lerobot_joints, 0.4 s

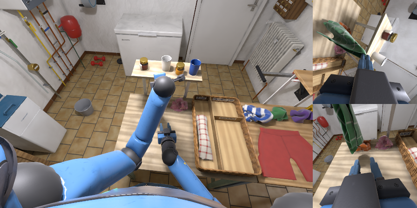R joints -43 -15 109 -46 -44 53, 470 -5 192, 89 15 -43, 16 -99 0, 32. L joints -30 23 118 -29 -100 120, 592 43 421, 73 13 -67, 64 22 74, 2. Torso joints 802. Base. Head 6 54. Camera 103 7 918, 58 6 -81, 10 -99 0
{"right_j1.pos": -42.9, "right_j2.pos": -15.0, "right_j3.pos": 108.7, "right_j4.pos": -46.0, "right_j5.pos": -43.9, "right_j6.pos": 52.6, "right_grip.pos": 34, "left_j1.pos": -30.2, "left_j2.pos": 22.9, "left_j3.pos": 118.3, "left_j4.pos": -29.3, "left_j5.pos": -99.6, "left_j6.pos": 120.1, "left_grip.pos": 2, "t1.pos": 801.9, "forward.pos": 0.0, "left.pos": 0.0, "turn_left.pos": 0.0, "pan.pos": 5.7, "tilt.pos": 54.2}

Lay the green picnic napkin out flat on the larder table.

{"right_j1.pos": -46.9, "right_j2.pos": -12.9, "right_j3.pos": 99.7, "right_j4.pos": -75.8, "right_j5.pos": -41.1, "right_j6.pos": 81.0, "right_grip.pos": 34, "left_j1.pos": -32.6, "left_j2.pos": 25.6, "left_j3.pos": 113.7, "left_j4.pos": -33.8, "left_j5.pos": -100.4, "left_j6.pos": 125.0, "left_grip.pos": 0, "t1.pos": 801.9, "forward.pos": -0.1, "left.pos": 0.0, "turn_left.pos": 0.0, "pan.pos": 5.7, "tilt.pos": 54.2}
